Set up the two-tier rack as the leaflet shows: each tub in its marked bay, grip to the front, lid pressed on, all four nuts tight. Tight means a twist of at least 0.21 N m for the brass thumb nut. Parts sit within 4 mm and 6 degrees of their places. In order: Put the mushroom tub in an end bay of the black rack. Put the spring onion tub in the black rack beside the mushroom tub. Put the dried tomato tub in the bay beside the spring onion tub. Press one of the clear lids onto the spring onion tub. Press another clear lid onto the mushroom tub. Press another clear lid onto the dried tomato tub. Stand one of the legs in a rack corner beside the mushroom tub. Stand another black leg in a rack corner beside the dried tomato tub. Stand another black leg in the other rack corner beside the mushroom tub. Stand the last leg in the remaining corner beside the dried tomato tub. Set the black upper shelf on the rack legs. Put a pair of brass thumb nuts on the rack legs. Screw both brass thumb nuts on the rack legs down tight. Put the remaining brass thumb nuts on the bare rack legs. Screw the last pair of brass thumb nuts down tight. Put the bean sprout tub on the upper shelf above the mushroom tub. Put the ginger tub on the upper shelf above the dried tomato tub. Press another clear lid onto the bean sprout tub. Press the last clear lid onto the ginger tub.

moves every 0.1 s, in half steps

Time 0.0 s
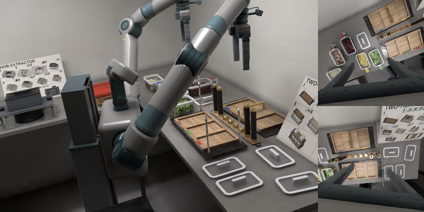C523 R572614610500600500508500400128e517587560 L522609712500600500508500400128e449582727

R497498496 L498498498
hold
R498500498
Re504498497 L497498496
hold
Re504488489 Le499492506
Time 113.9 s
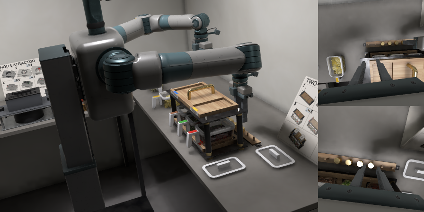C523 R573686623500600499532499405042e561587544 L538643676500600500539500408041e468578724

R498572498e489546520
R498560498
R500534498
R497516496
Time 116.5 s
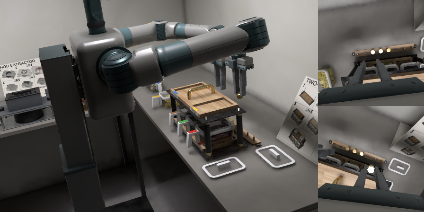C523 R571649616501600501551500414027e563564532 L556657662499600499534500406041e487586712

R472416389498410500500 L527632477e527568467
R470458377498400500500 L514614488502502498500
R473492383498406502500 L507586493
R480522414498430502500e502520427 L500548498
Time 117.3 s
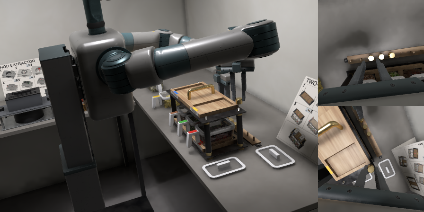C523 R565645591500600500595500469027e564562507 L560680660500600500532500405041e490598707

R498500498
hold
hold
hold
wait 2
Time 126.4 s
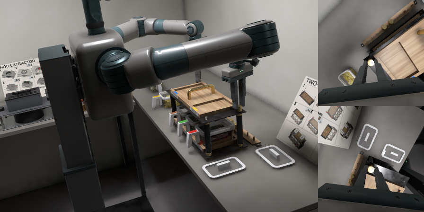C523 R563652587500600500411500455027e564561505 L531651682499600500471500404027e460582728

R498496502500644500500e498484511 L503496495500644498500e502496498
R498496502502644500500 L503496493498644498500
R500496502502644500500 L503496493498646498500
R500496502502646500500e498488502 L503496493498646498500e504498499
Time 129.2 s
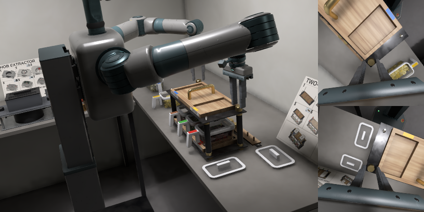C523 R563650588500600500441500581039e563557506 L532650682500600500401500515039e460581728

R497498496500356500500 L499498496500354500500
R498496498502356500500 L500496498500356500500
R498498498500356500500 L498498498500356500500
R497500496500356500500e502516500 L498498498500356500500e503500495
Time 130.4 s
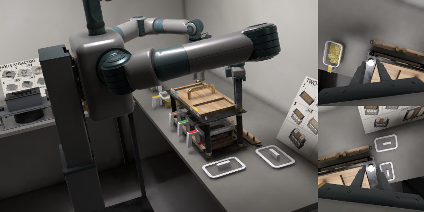C523 R563650587500600500505500400039e564564504 L531650682500600500575500434039e460581728

R498502498500356500500 L498502498500354500500
R500502498500356500500e502514500 L498502498500354500500
R500500498500356500500 L498500498500356500500
R500498498500356500500e501504504 L497498496500356500500
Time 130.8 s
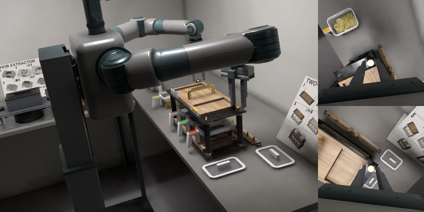C523 R563651587500600500578500438039e564565504 L531651682500600500599500514039e460582728

R500498498500376500500 L497498496500378500500
R500498498500420500500 L497498496502422500500
R498498498500464500461 L500498498502464500461
hold
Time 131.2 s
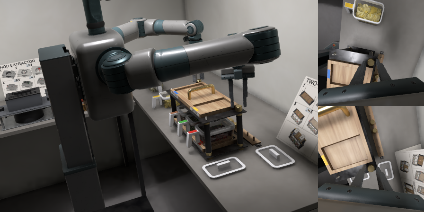C523 R563651588500600500599500489038e564566504 L531651682500600500577500563027e460583728

hold
hold
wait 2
R498498498502546500500 L500498498500548498500e502494500
R498498498502594500500 L500496498500596498500
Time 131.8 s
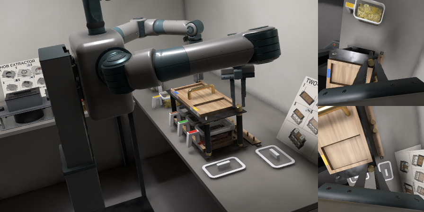C523 R563651588500600500599500484027e564566504 L531651682499600500580500560027e460582728

R498498498500632500500 L500498498500632500500
R497498496500642500500e499492508 L500498498500642500500
R497498496500644500500 L500498498500646500500
R497498496500644500500 L500498498500646500500e508494497
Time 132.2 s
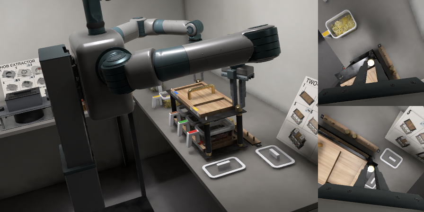C523 R563651587501600500566500425027e564564504 L531651682500600500600500496026e460582728

R498498498500644502500 L500498498500646500500
R498498498500644502500 L500496498500646500500
R498498498500646502500e499490506 L502496498500646500500
R498498498500646500500 L502496498500646500500
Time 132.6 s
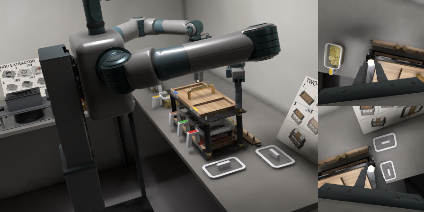C523 R563651587500600499487499401027e564563505 L531651682500600500563500422026e460582728

R498498498500646500500 L502496498500646500500e508498497
R498498498500644500500 L504496497500646500500
R498498498502644500500 L504496497500648498500
R498498498502644500500 L504496497500648498500e502498500
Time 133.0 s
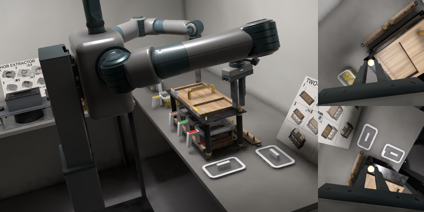C523 R563651587500600499411499454027e564561505 L531651682499600500472500404026e460581728

R498498498502644500500 L504496497500646498500
R498498498500644500500e497486507 L504496497500646498500
R498498498500646500500 L504496497498646498500e502494500
R498498498500646500500 L503496495498646498500
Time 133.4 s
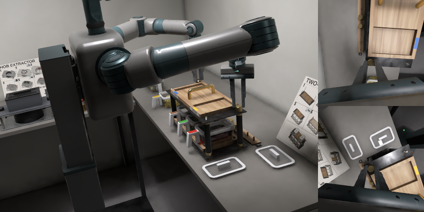C523 R563651587500600500407500537027e563559506 L531651682499600501409500458027e460581728

R498496498500646500500 L501496496498646500500
R498498498500644500500 L503496495500646500500
R498498498500644500500e499488506 L503496495500646500500e506498499
R498498498500644500500 L503496495500646498500
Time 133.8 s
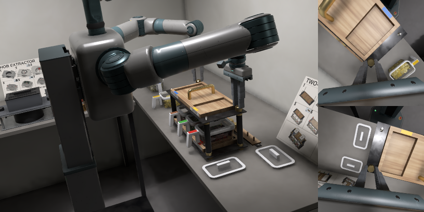C523 R563651587500600500467500594027e563557506 L531651682499600500409499541027e460581728

R498496498500644500500 L501496496498646498500
R498496498500644500500e497484509 L501496496498648498500
R498496498500646500500 L501496496498648498500
R498496498500646500500 L502496498500646498500e502494500
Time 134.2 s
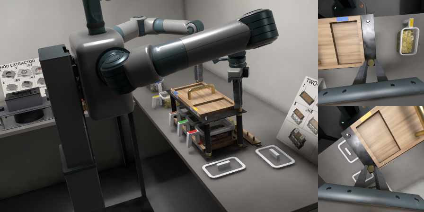C523 R563651588500600500549500587027e562554507 L531651682499600500471499596027e460581728

R497496496500644500500e496480513 L502496498500644498500
R497496496500610500500 L502496498500612498500
R497496496500564500515 L502496498498566498515
R497496496500526500512 L502496498498528498512
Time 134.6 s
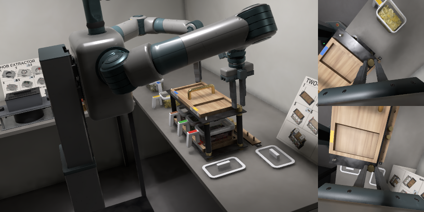C523 R563651588500600501593499536042e562551508 L531651682500600500538500593035e460579728

hold
L498498498500502500500
R500500498500498500500 L498498498500498500500
R500498498500466500500 L498496498500466500500
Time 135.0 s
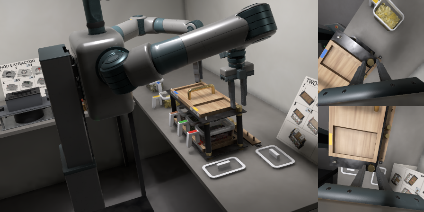C523 R563651587501600500594499533039e562551508 L532651682500600500541500591039e460580728

R498498498500420500500 L498496498500420500500
R498498498500380500500 L498496498500380500500
R498498498500362500500e505524495 L497496496502362500500
R500498498500356500500 L497496496502356500500e508500497
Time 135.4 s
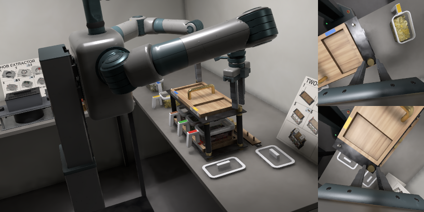C523 R563651588500600500561500579039e562553507 L532651682500600500485500599039e459580728

R500500498500354500500 L497496496500356500500
R498500498500354500500 L498498498500356500500
R498500498500356500500e503520495 L500498498500356500500e506502499
R498498498502356500500 L500498498500356500500
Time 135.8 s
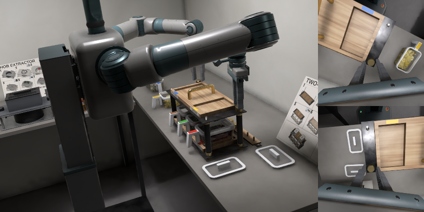C523 R563651588500600500490500600039e563557506 L531651682500600500422500563039e459581728

R498498498502356500500e502514498 L500496498500354500500
R499496496500354500500 L497496496500354500500
R497496496500354500500 L497498496500354500500e508500497
R498498498500356500500 L498498498500356500500
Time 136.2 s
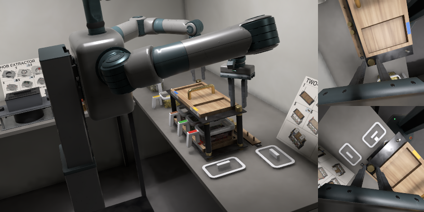C523 R563651587500600500419500558039e563559506 L532650682500600500402500482039e459581728

R498498498502356500500 L498498498500356500500
R499500496500356500500e502512500 L498498498500356500500
R499498496500356500500 L497498496500356500500
R499498496500356500500 L497498496500356500500e508500497
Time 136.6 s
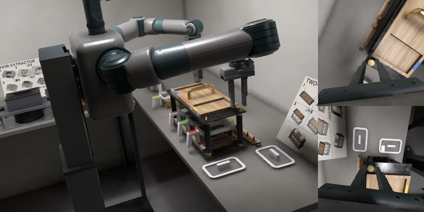C523 R563651587500600500403500477039e563561505 L531651682500600500449500414039e459581728

R500498498502354500500 L498498498500356500500
R500500498500354500500 L500498498500356500500
R498500498500354500500e502512502 L500498498500354500500e508500497
R498500498500356500500 L499498496500354500500
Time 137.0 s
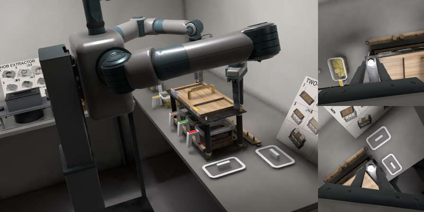C523 R563651587500600500454500411039e564563505 L531651682500600500531500405039e460581728

R498500498500356500500 L498498498500354500500
R498502498500356500500 L498500498500356500500
R498502498500356500500e502514502 L498502498500356500500e506504499
R498502498500356500500 L497502496500356500500
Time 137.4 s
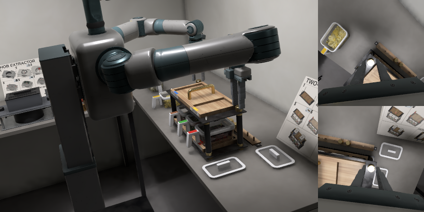C523 R563651587500600500546500411039e564565504 L531651682500600500596500471039e460582728

R498500498500356500500e501504504 L497500496500356500500
R498498498500354500500 L499496496500356500500
R498496498502376500500 L500496498500376500500
R498498498502420500500 L500498498500422500500
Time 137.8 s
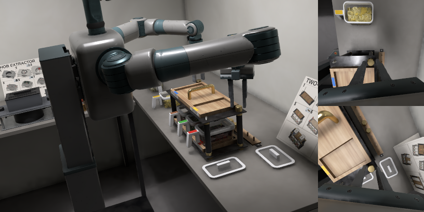C523 R563651588500600500594500466039e564566504 L531651682499600500590501544039e460582728

R498498498500464500461 L498498498500464500461
hold
L500498498
hold
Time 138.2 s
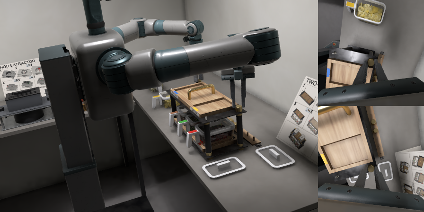C523 R563651587500600500600500490027e564567504 L531651682499600500577501564027e460583728

hold
hold
R498498498502548500500 L500498498500548498500e502492500
R498498498502596500500 L500498498500596498500
R498498498500632500500e499490506 L500498500500632498500
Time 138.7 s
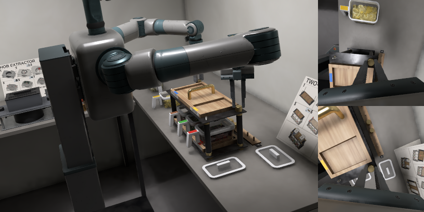C523 R563651587500600500595500468027e564566504 L531651682499600499589501546027e460582728

R498496498500642500500 L500498500500642498500
R498496498500644500500 L500498500500644498500
R498496498500646500500 L502498500500646498500e508494497
R498496498500646500500 L502498500502646498500
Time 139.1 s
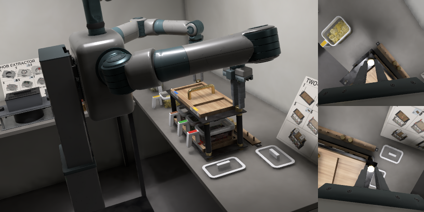C523 R563651587500600500539500408027e564565504 L531651682499600499594501465027e460582728

R498496498500644500500e499488508 L502498500502646498500
R498496498500644502500 L502496500500646498500
R498496498500644502500 L502496500500646498500
R498496498500646502500 L502496500500646498500
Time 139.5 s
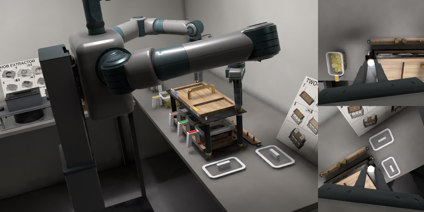C523 R563651587500600500457500410027e564563505 L531651682499600500535501406027e460581728

R498496498500646500500e499490506 L504496497500646498500e502498500
R498496498500644500500 L504496497498646498500
R498496500500644500500 L504496497498646498500
R498496500500644500500e499488506 L503496495498646498500e504498499
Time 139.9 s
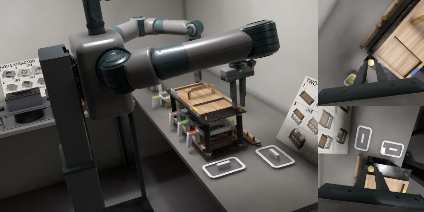C523 R563651587500600499404500473027e564562505 L531651682499600501452500412027e460581728

R498496500502646500500 L503496495498646498500
R498496500502646500500 L503498495498646498500
R498498500502644500500e499488504 L503498495498646498500e504498499
R498498500502644500500 L503498495498646500500
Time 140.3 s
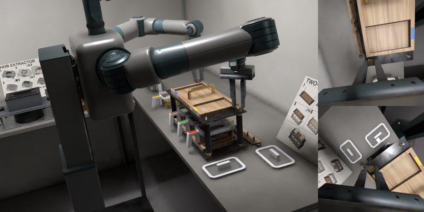C523 R563651587500600500411500547027e563560506 L531651682500600501405500468027e460581728

R498498500502644500500 L503498495500646500500
R498498498502644500500e497486509 L501498494500646500500
R498496498500644500500 L501496494500646500500
R498496498500644500500 L501496494498646500500e502498500
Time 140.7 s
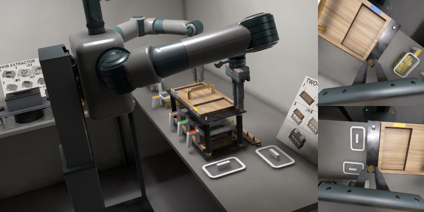C523 R563652587500600500487500599027e563557506 L531651682500600501419499559027e460581728

R498496498500646500500 L499496494498646500500
R498496498500646500500 L499496494498646500500
R498496498500646500500 L499496496498646500500e508498497
R498496498500644500500e496482511 L499496496498644500500
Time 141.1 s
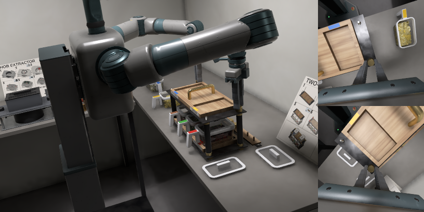C523 R563652587500600500566500575027e562554507 L531651682500600501492499600027e460580728

R500496498500610500500 L499496496498612500500
R500496498500564500514 L500496498498566498515
R497496496500524500513 L500496498498526498512
L498496498500504500500
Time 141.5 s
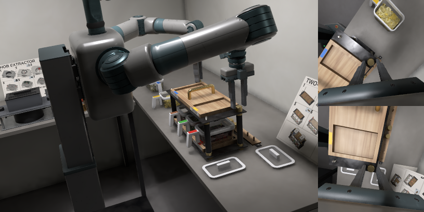C523 R563651588500600500594500535040e562552508 L532651682500600500541500591039e460580728

R497496496500468500500 L497496496500468500500
R500494498500422500500 L499492496500422500500
R500492498500384500500 L500492498500384500500e504496499
R500494498500368500500 L498494498500366500500e502494500
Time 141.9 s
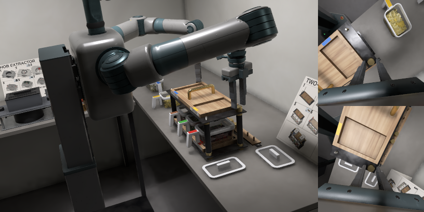C523 R563651588500600500576500565040e562553508 L532651682500600500507500600039e460580728

R500496498500364500500 L498496498500360500500
R498498498502362500500e504516497 L498496498500360500500
R498500498502360500500 L498498498502360500500
R498498498502360500500 L498498498502360500500
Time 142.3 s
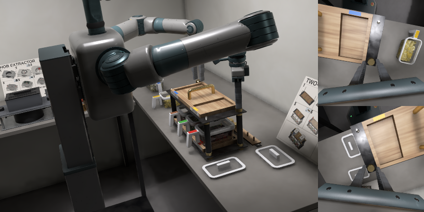C523 R563650588500600500506500600040e563556506 L532650682500600500432500573039e460580728

R498498498500360500500e504518497 L499498496502360500500e508502497
R497498496500362500500 L499498496500360500500
R497500496500362500500 L499498496500360500500
R498498498502362500500e503518495 L497498496500360500497e506500499
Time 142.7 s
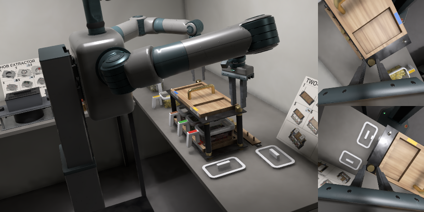C523 R563650588499600500438500579040e563559506 L532650682500600500400500509039e460580728

R500498498502360500500 L494498499500360500507
R499498496500360500500 L490498504500362500500
R499500496500362500500e502512502 L489498506500392500500
R498498498500362500496 L492498503500438500500
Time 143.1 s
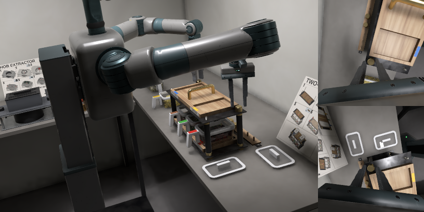C523 R563650587499600500400499498040e564561505 L531650683500600500430500428036e459580728

R501498496500362500500 L496502501500476500500
R507498491500362500500 L498506498
R509500490500394500500 L500510498
R505502493502438500500e500504498 L500510498
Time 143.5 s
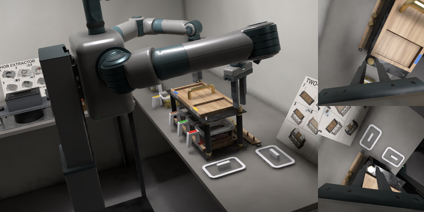C523 R564650587500600499430499429036e564563504 L530652683500600500438500421036e458581728

R501504496
R498508498 L498502498
R498508498
R497510496500500500464 L498498498500500500464
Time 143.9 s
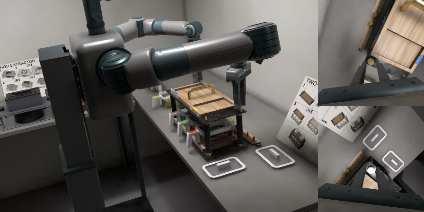C523 R564652586500600500438500421036e564563504 L530653683500600500438500421036e458582728

hold
hold
hold
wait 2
R497502496500546500500 L502498500502546500500e504494499
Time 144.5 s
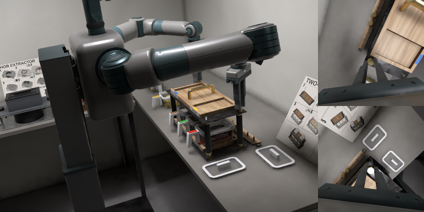C523 R564652586500600500438500421027e564563504 L530653683500600500438500421027e458582728

R495502495500592500500 L504498501502590500500
R493502493500626500500 L507498503500626500500
R491502495500636500500 L507498503500636500500
R491502495500640500500e501496504 L508498501500638500500e510498498
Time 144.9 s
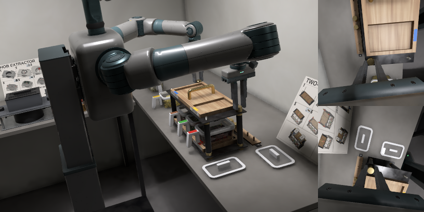C523 R564652586500600500404500470027e564563503 L531653683500600500404500471027e459581728

R489502498500640500500e499490508 L508498499500638500500e510494496
R491502497500608500500 L508498499500606498500
R494502499500562500514 L506498499500562498514
R496502499500524500509 L504498499500524498509
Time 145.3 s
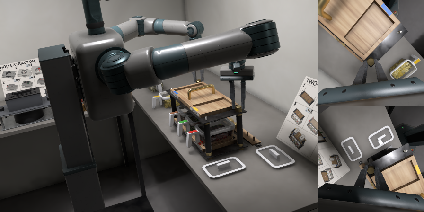C523 R562652586500600500406500535029e563561504 L532653683500600500406500535032e459580728

hold
hold
R497496496500498500500 L495496497502498500500
R499496496500468500500 L493496497502466500500
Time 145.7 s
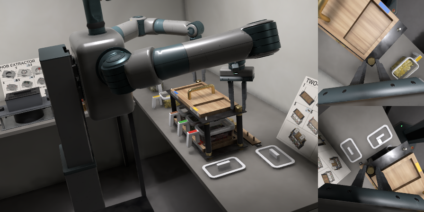C523 R562653586500600500407500538036e563561504 L532653684500600500407500538036e459581728

R503498495500424500500 L494498499500422500500
R506500497500386500500 L492498499500386500500
R506500499500368500500e502512502 L490498500500368500500e498502500
R506498501500362500500 L489496498500362500500e500496500
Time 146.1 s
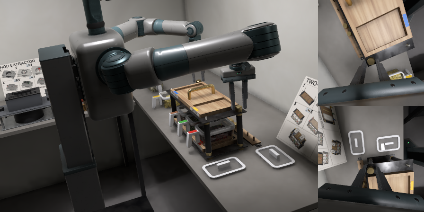C523 R563653586500600500401500484036e564563503 L531653684500600500401500484036e459581728

R506498501500360500500 L491498495500362500500
R502498502500382500500 L493498493500382500500
R500498500500424500500 L495498495500424500500
R500498500500466500464 L497498496500466500464
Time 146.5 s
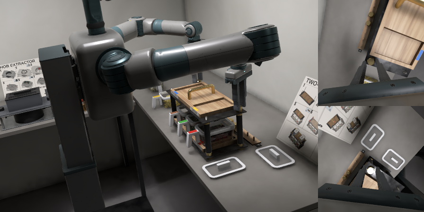C523 R564653586500600500432500427036e564564504 L530653683500600500432500427036e458581729

hold
hold
hold
R497498496500520500500 L502498500500520500500
